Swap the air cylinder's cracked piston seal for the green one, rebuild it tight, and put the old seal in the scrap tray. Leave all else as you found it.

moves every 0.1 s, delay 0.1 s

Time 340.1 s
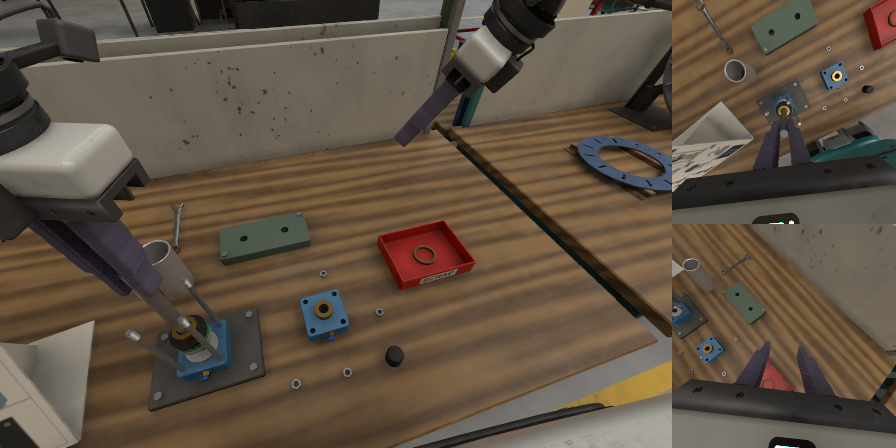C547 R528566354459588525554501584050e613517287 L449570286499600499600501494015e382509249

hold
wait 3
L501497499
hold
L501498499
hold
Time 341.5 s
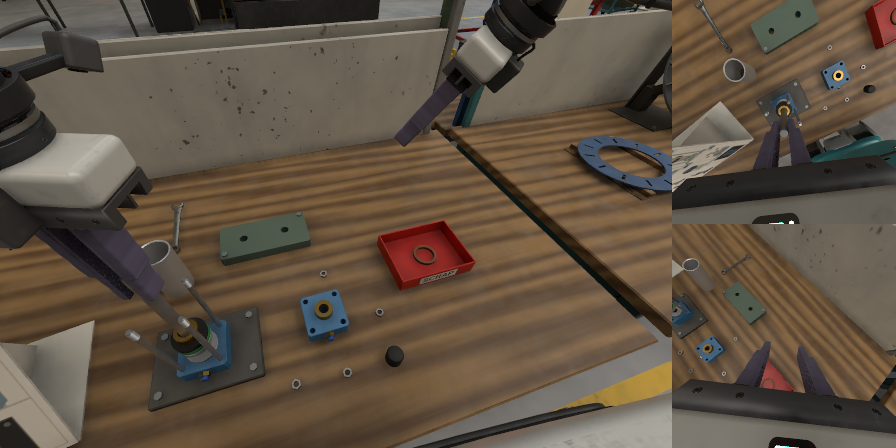C547 R528566354459588525554501584050e613517287 L448572285499600499600501494015e382509249

L500503500
hold
hold
hold
L500502499
L499506499
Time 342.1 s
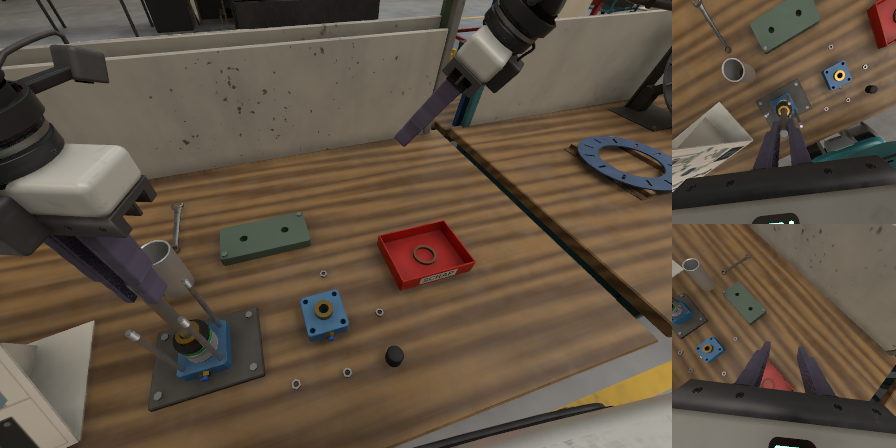C547 R528566354459588525554501584050e613517287 L448574285499600499600501494015e381510249

L499507499
L499505499499500500500
L499502499
hold
hold
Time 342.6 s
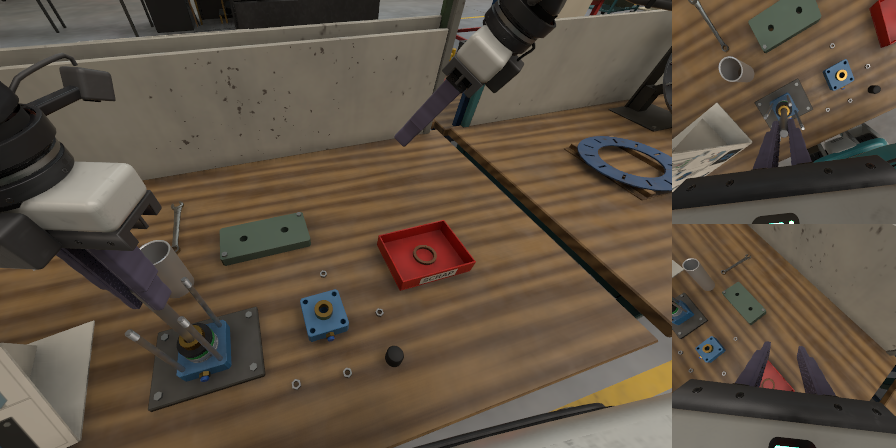C547 R528566354459588525554501584050e613517287 L448577285500600499600500494015e380512249

L500501499499500501514
L500501499499500501513
hold
hold
hold
hold
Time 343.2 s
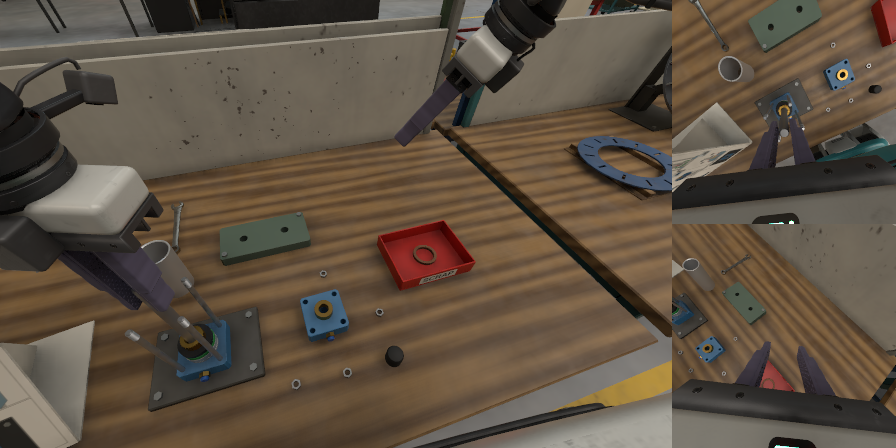C547 R528566354459588525554501584050e613517287 L448578285499600499600501494028e380512249

L499500501500500500540
L495500505500498500540
L490500512500496500540
L482500524500493500540
L474501535500490500537e498504500
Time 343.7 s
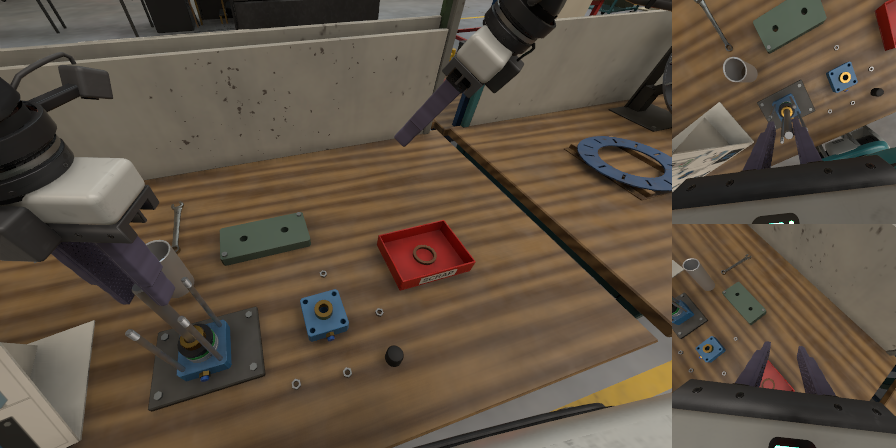C547 R528566354459588525554501584050e613517287 L445577288499600499600501497043e380513249

L468508542500488500500e499505502
L465516544500487500500
L466527541501487501500
L470535536501488501500
L478531528501492501500
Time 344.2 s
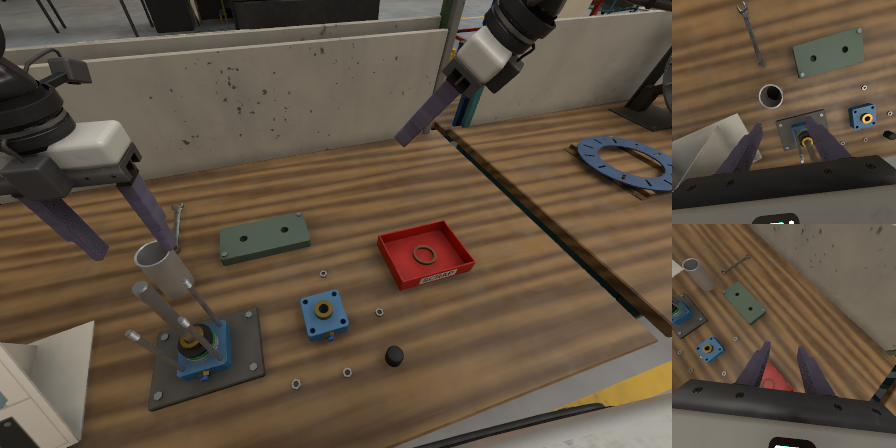C547 R528566354459588525554501584050e613517287 L428584309500600498598501519080e379518252

L487523519501495501500
L495513509501497500500
L500506503
hold
L500501500
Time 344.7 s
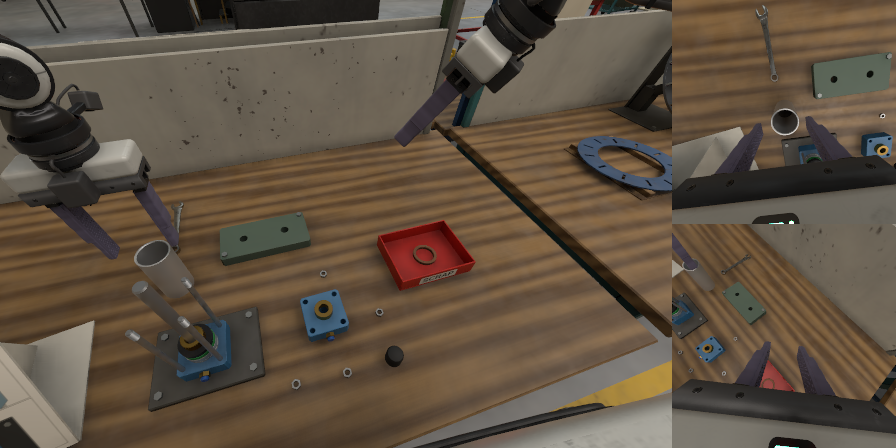C547 R528566354459588525554501584050e613517287 L422595318500600498596501528080e380524255

hold
hold
L501502500
L502506500
L501512500
L501516500e500503501
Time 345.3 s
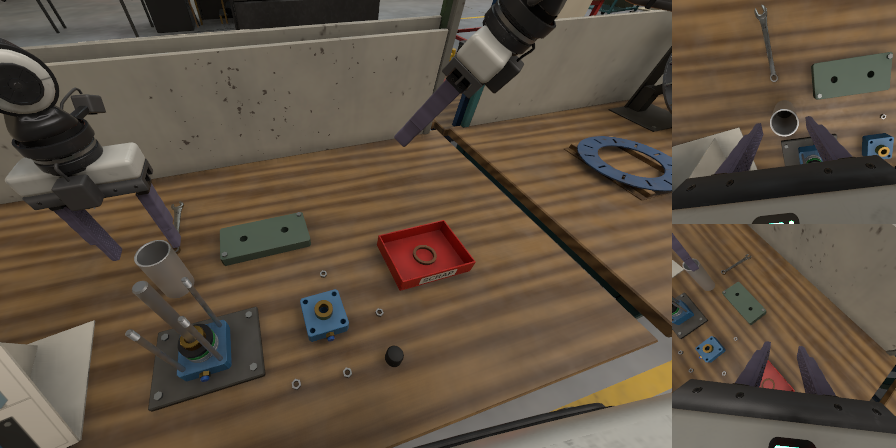C547 R528566354459588525554501584050e613517287 L422597318500600498596501528080e380525256

L500518500e500503501
L500517500
L500514500
L501509500
L501505500
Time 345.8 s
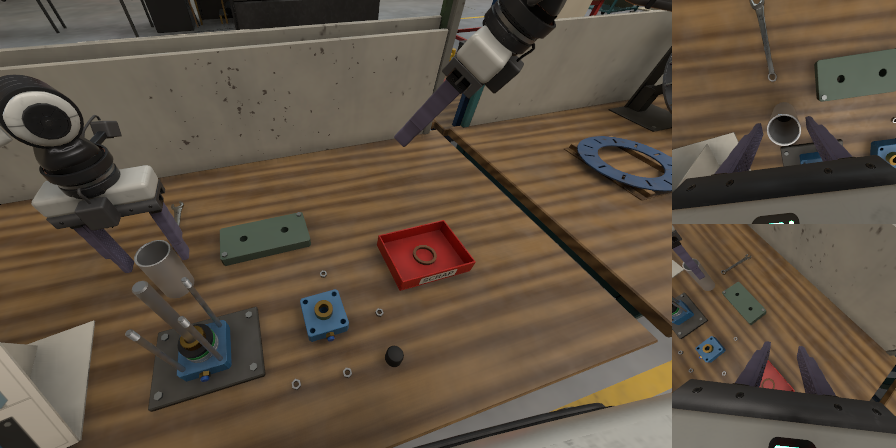C547 R528566354459588525554501584050e613517287 L422606318500600498596501528080e380527256

L500503501
hold
hold
L500499500500500500460
hold
hold
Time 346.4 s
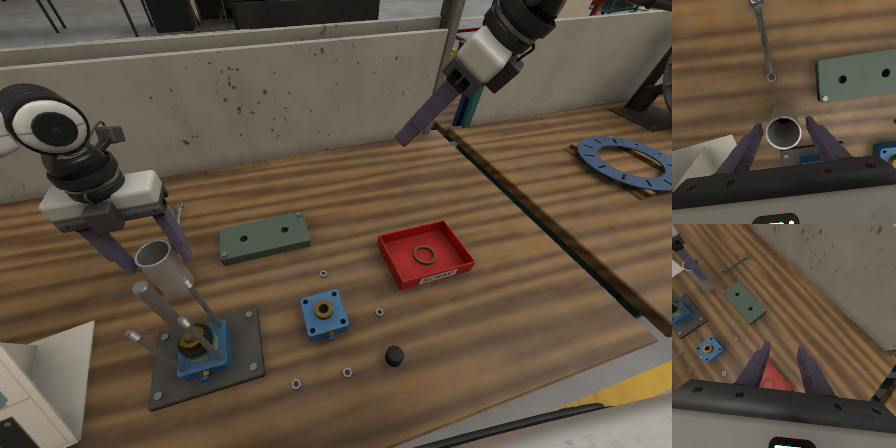C547 R528566354459588525554501584050e613517287 L422607319500600498596501528080e380528257

hold
hold
hold
hold
hold
L501493499
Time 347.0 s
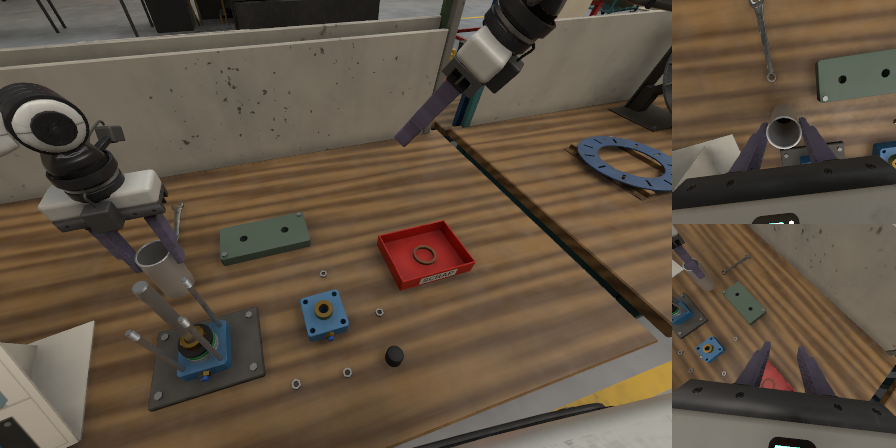C547 R528566354459588525554501584050e613517287 L422607319500600498596501528056e380528257

L501484499
L500468500
L500454500
L501446499e503477495
L504444495e505475495
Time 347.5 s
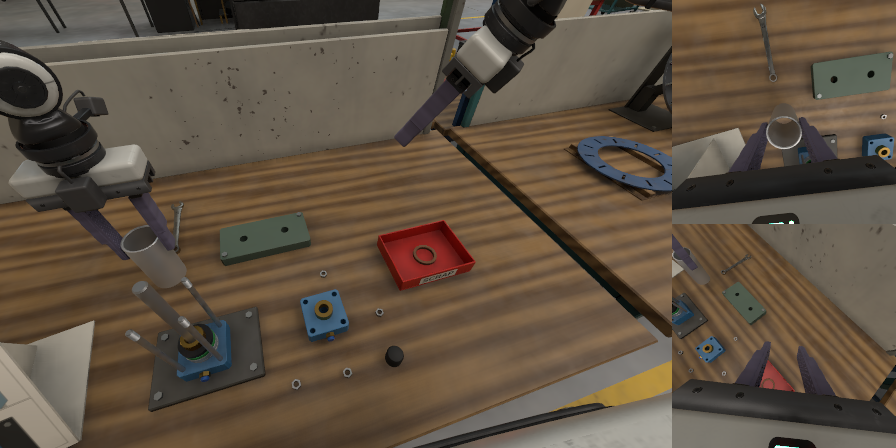C547 R528566354459588525554501584050e613517287 L423594318500600498596500528056e380523255

L511445486e504476493
L519446476e503477490
L524449469e503477489
L527453465e505478490
L529455463e507478491
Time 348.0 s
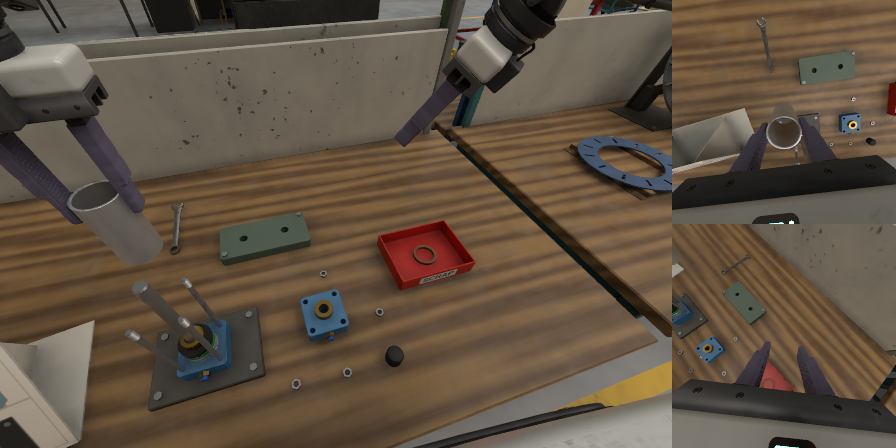C547 R528566354459588525554501584050e613517287 L430564309500600499596501528056e382510250

L529457463e509477491
L528463465
L526473468
L519494477
L511513487
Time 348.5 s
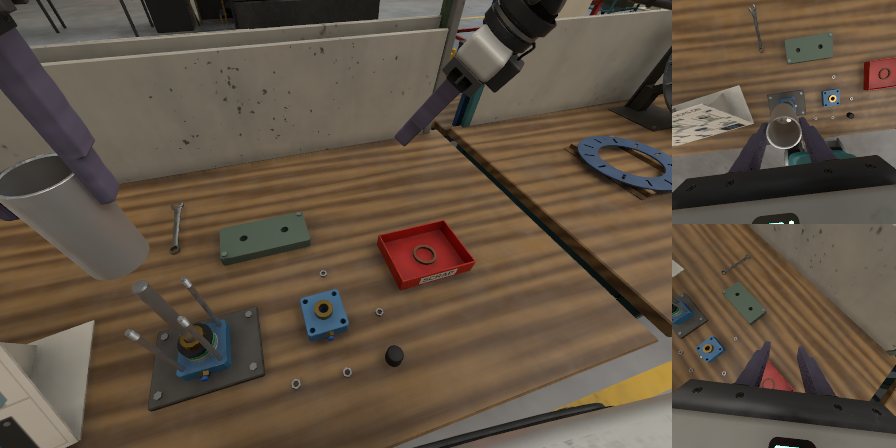C547 R528566354459588525554501584050e613517287 L445542289499600499596501528056e387498246

L504528495
L500537499
L499541500500500500500e491513501
L500542500
L501542499
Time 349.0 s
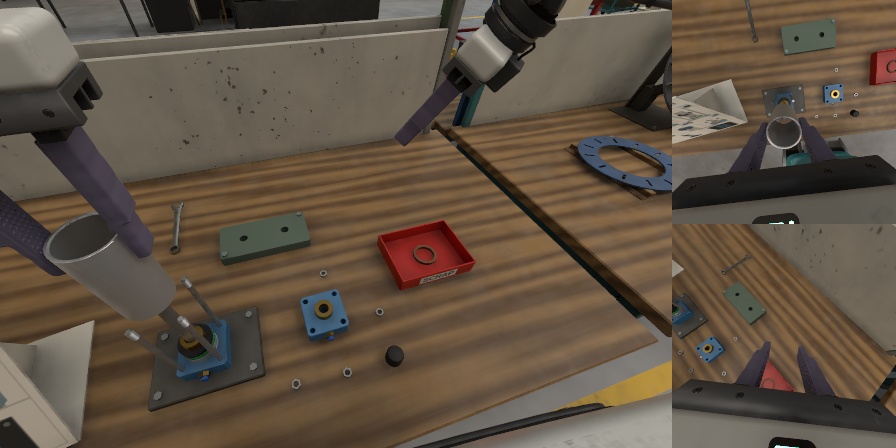C547 R528566354459588525554501584050e613517287 L448558286500600498596501528056e384503246

L501543499
L501541500
L501537501e498512506
L501528501
L500518500
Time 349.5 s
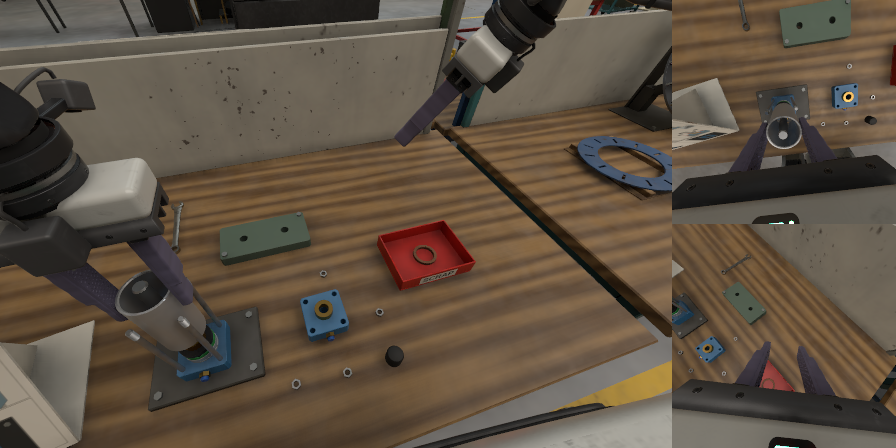C547 R528566354459588525554501584050e613517287 L448581286500600498596501528056e381511250

L500510500
L500504500
L501501500
hold
hold
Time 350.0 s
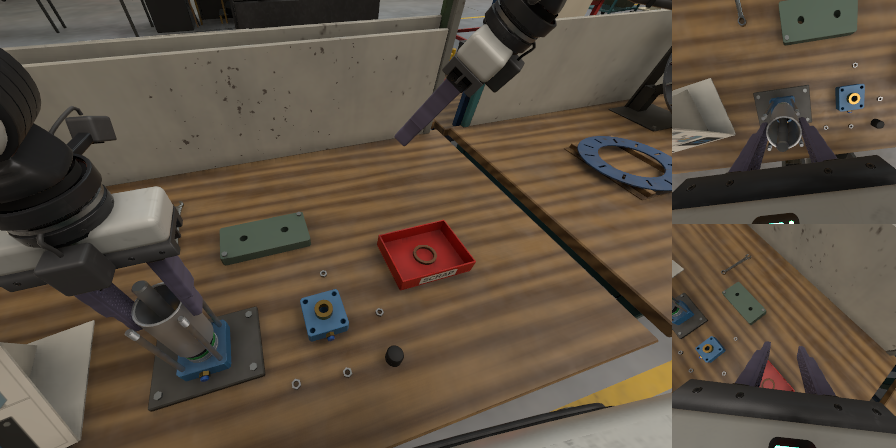C547 R528566354459588525554501584050e613517287 L448587286500600498596501528056e381513251

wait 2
L499501500
L498504500
L498506500
L499505500
L500504500
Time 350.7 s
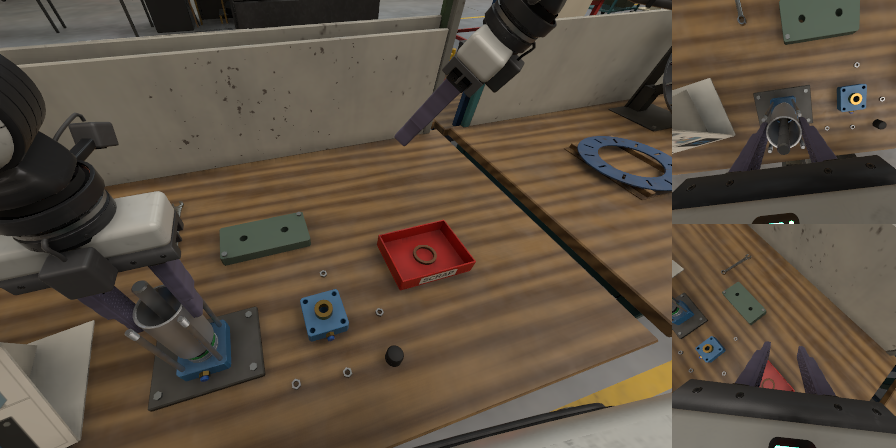C547 R528566354459588525554501584050e613517287 L448589286500600498596501528056e381514251

L500503500
hold
hold
hold
L500503500
L500507499
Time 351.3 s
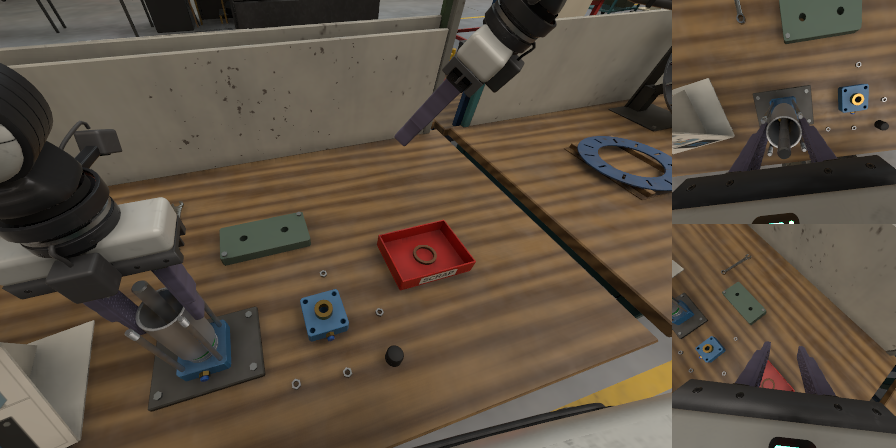C547 R528566354459588525554501584050e613517287 L448590286500600498596501528056e380515251

L500510499
L500511499
L500509500
L500506500
L500503500
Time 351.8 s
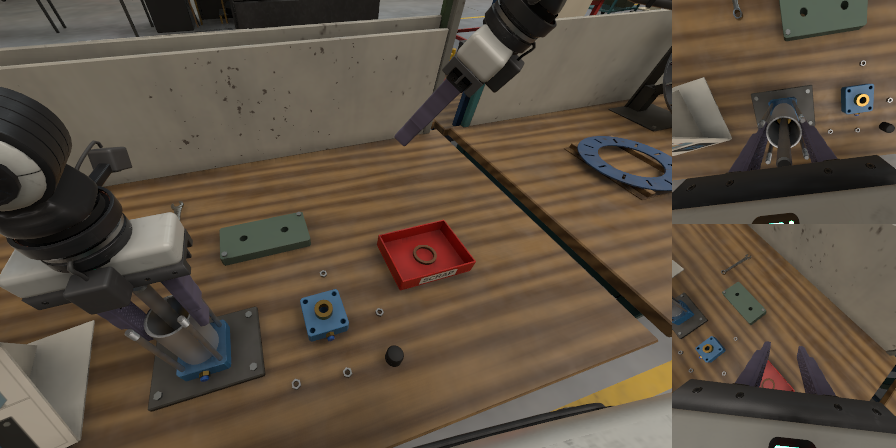C547 R528566354459588525554501584050e613517287 L448595286500600498596501528056e380517252

L499503500
L499503499
hold
hold
L500500500500500500500
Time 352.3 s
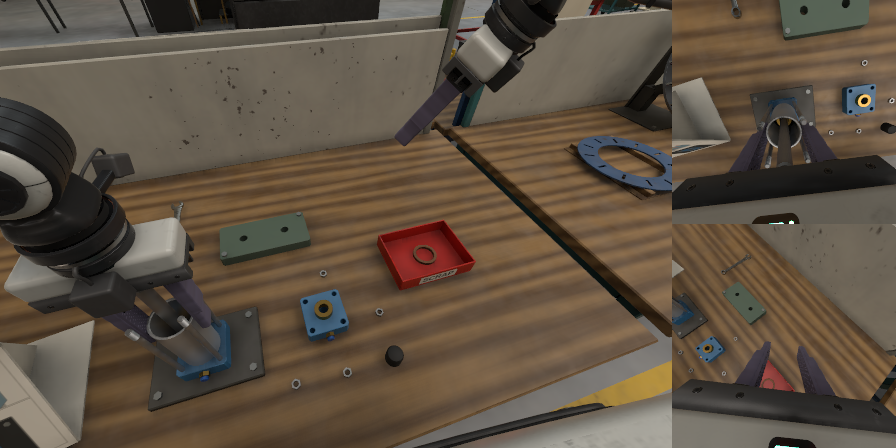C547 R528566354459588525554501584050e613517287 L448597286500600499596500528056e380518252

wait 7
L500500500500500500518
hold
hold
hold
hold
hold
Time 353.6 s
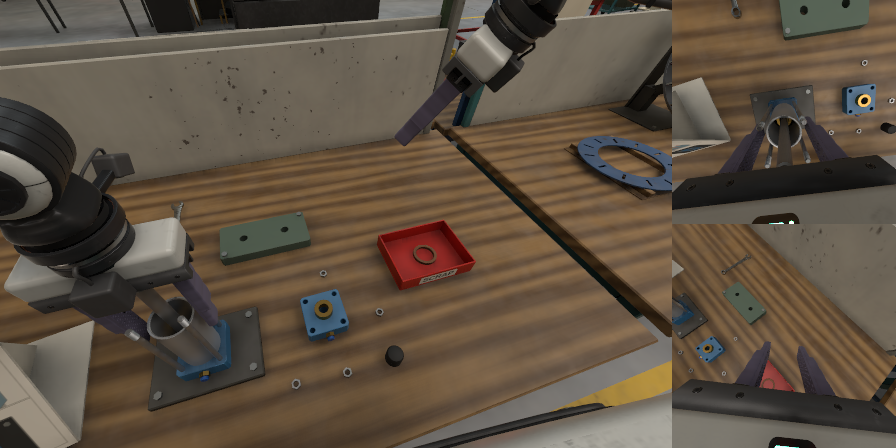C547 R528566354459588525554501584050e613517287 L448597286500600499596500528074e380518252

L500498500
L500492499
L499482499500500501500
L499466500
L501453502500500500520
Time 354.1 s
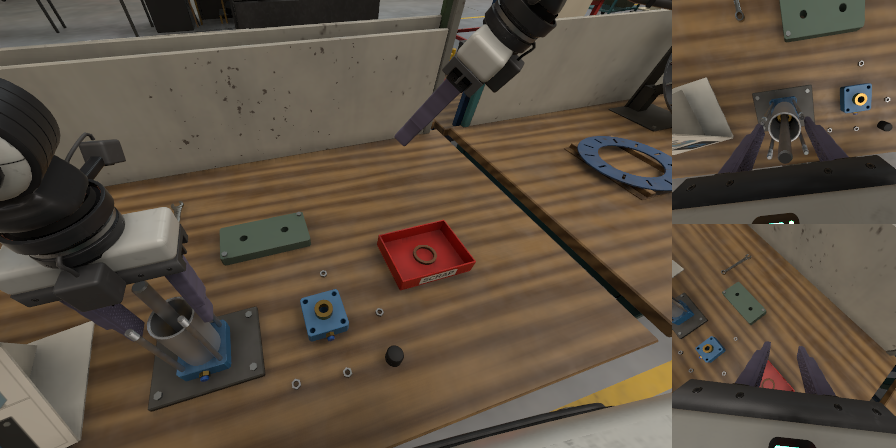C547 R528566354459588525554501584050e613517287 L448591285499600499596501528074e380516252

L507447503e510476497
L517449504e518473505
L533464509e529475519
L545484514e538481530
L551510516e542491537
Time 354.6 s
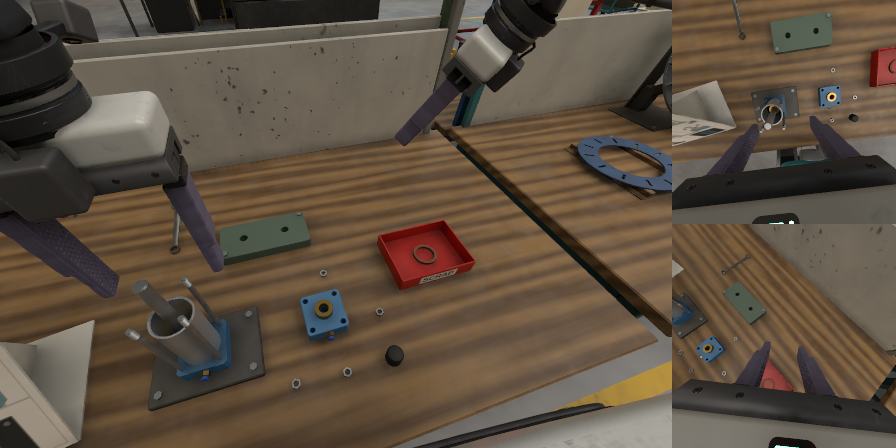C547 R528566354460588525554501584050e613517287 L458567289499600499596501528094e388504253

L552531517e542501538
L549542516e542509536
L546547515e541515533
L544549513
L540551512
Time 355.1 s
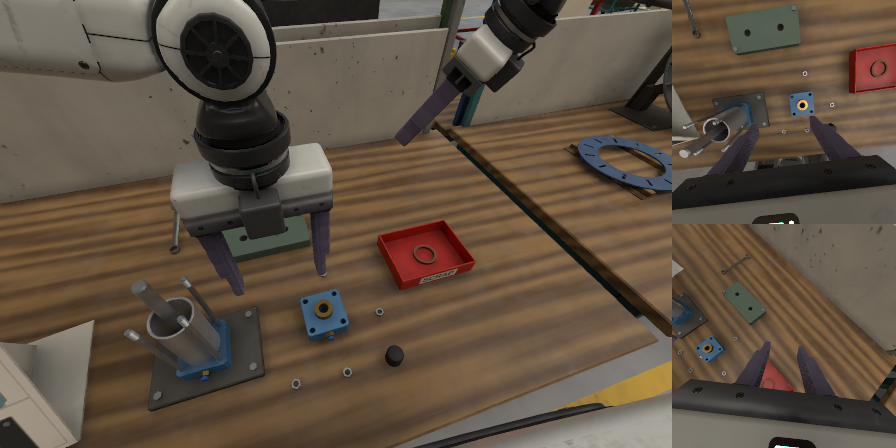C547 R528566354460588525554501584050e613517287 L485585297499600498596502528094e412505273

L528554510
L515553507e519526515
L506541503e510519509
L502527501e505513505
L501515500
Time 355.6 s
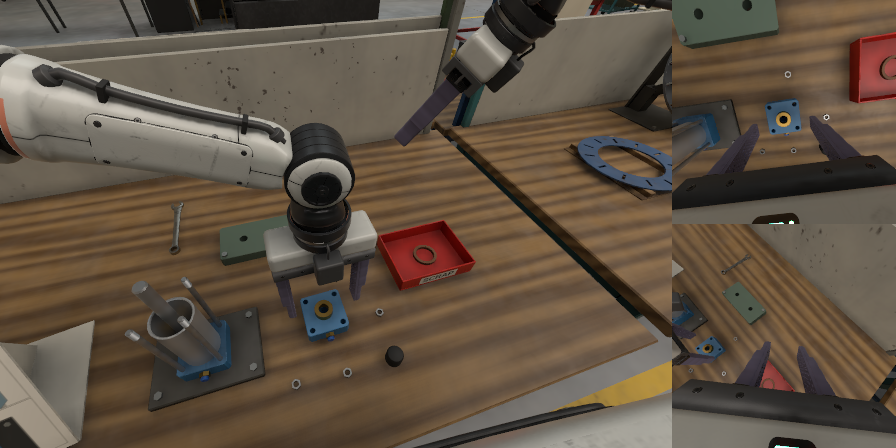C547 R528566354459588525554501584050e613517287 L496611301499600498596501528094e426518284

L500507500
hold
hold
hold
L500504500
L499509500
